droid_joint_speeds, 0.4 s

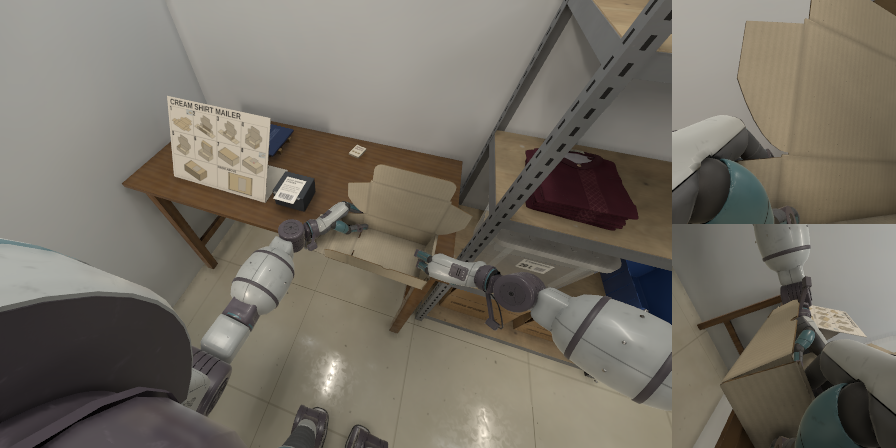R joints 48 58 -80 108 86 -8 -78, 556 -123 40, 60 22 -77, -8 97 21, 10, tips 22 51 151, 29 81 154, 6 81 152. L joints 10 13 -3 83 102 -42 -54, 641 111 20, 28 -80 -53, -82 9 -57, 0, tips 26 -55 150, 29 -75 154, 6 -66 151. Torso joints 566. Base. Camera 98 23 757, 56 20 -80, 33 -94 0

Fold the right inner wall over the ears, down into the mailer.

[-0.18, -0.12, 0.32, 0.14, -1.39, -0.60, 1.11, 0.93, -0.009, -0.031, 0.008, 0.002, 0.024, 0.007, 0.000, 0.009, 0.002, 0.00, 0.00, 0.00, 0.00, 0.00, 0.00, 0.00, 1.00, 0.000, 0.000, 0.000, 0.000, 0.000, 0.000, 0.000, -0.004, 0.002, -0.001, 0.000, 0.000, 0.000]
